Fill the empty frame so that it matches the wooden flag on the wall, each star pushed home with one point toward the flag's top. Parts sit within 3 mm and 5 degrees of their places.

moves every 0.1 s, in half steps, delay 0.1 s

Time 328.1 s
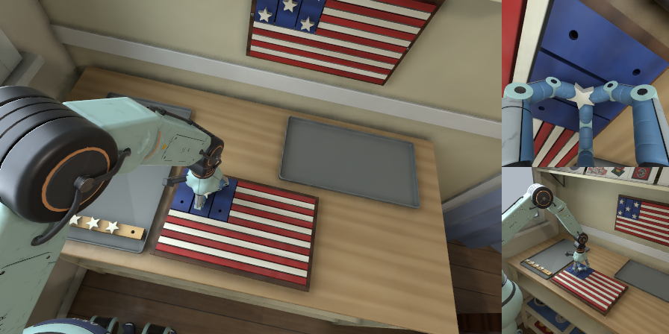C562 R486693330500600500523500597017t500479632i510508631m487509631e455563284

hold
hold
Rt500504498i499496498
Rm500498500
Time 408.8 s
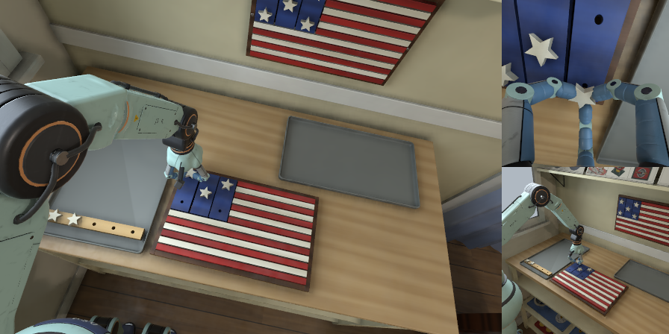C562 R474690343504600498415505553020t500480632i514509632m485509631e446564290

hold
hold
R498502496501498503500
R496504495501496506500
hold
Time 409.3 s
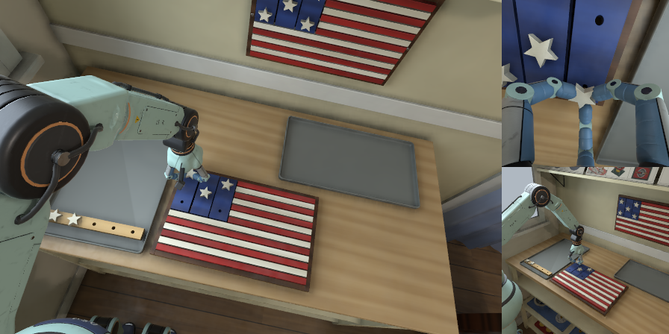C562 R474691342502600498414503551020t500480632i514509632m485509631e447565290

R498502499501498503500
hold
R500500500
hold
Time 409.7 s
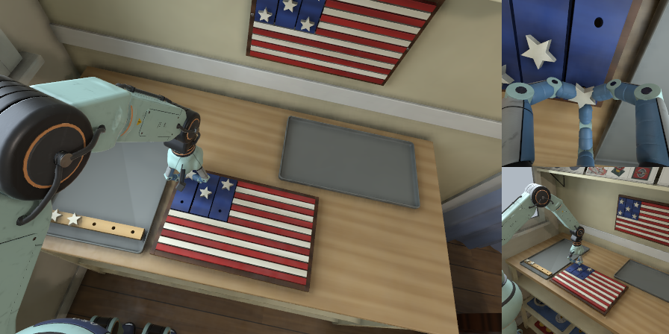C562 R473691342501600499414502551020t500480632i514509632m485509631e447565290

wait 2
R500504500
R500506500
R502506501
R502506501
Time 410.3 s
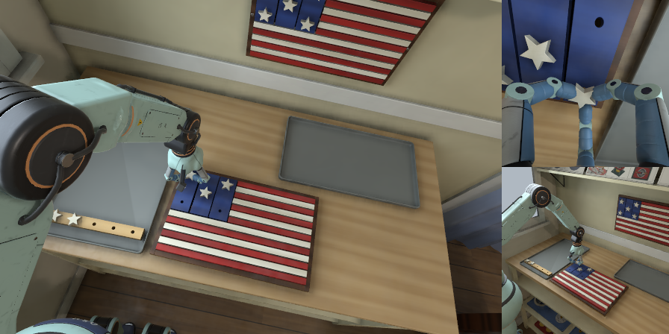C562 R473692342501600499414502551020t500480632i514509632m485509631e447565290

R500504500
hold
hold
R500504500
R500508500
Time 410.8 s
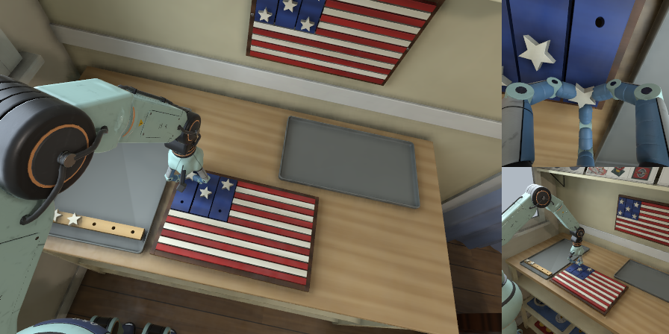C562 R473693342501600499414502551020t500480632i514509632m485509631e447565290

R500510500
R501508498
R500508500
R500508500
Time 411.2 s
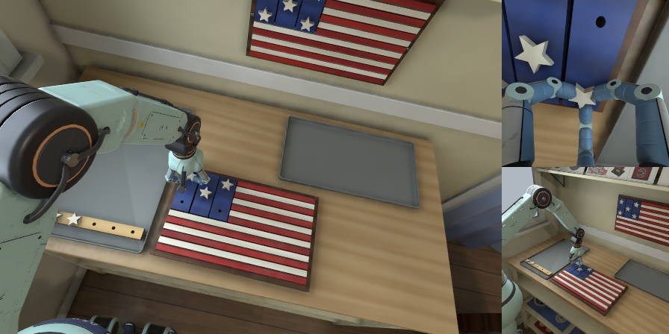C562 R474694342501600499414502551020t500480632i514509631m485509631e447566291

hold
R500508500500502500500
hold
hold
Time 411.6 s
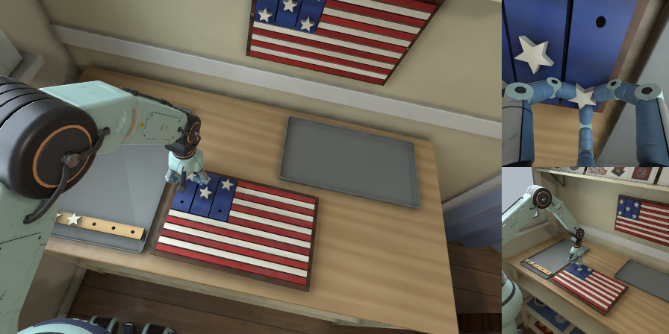C562 R474694342502600499414502551020t500480631i514509631m485509631e447567291

R500504500t500503498i500498500m500498500
R500502500t500501499i500499500m500499500
Rt500499500i501501500m499501500
R500500500t500497500i503502500m497502500
R503494499t500497500
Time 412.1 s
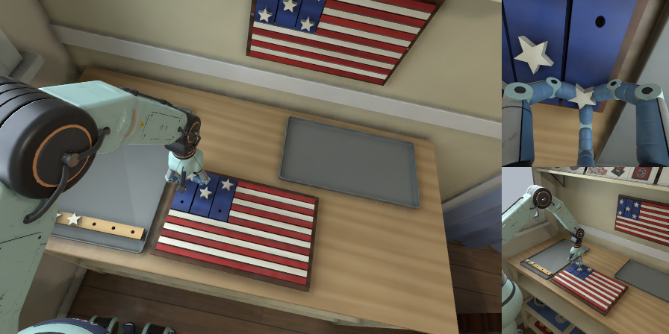C562 R474694342502600499414502551021t500479631i515509631m485510631e447567291

R503488499t500497500
R501484498501500503500t500499501i503501501m498501501
R501484498i503501501m498501501
R503490499502500501500m497501502
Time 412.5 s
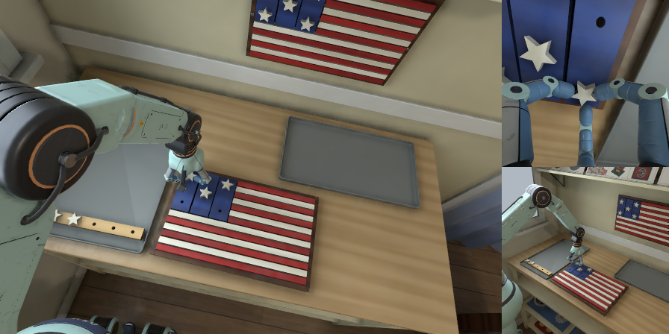C562 R474692342500600499414501551028t500476632i518511631m482511631e447565289

Ri502501501
hold
hold
Rt500506500i496497500m504497500
hold
